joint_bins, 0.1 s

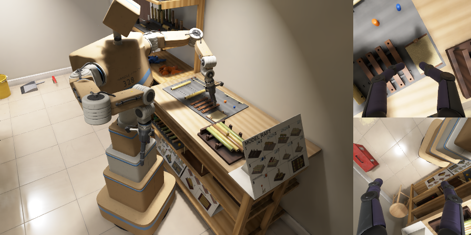R joints 101 41 -103 123 -84 5 60, 316 -276 204, -4 -4 -100, -35 94 -3, 126, tips 0 -74 146, 0 74 147. L joints 93 51 -119 96 -60 -17 -100, 423 418 103, 21 15 -96, 59 -81 0, 31, tips 0 24 146, 0 -24 146. Torso joints 587. Base. Camera 797 -936 1010, -35 72 -60, 90 44 1

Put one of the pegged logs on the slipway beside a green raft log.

128 128 128 128 128 128 128 255 128 128 128 128 128 128 128 128 128 128 128 128 128 62 128 128 128 128 128 128 128 130 124 141
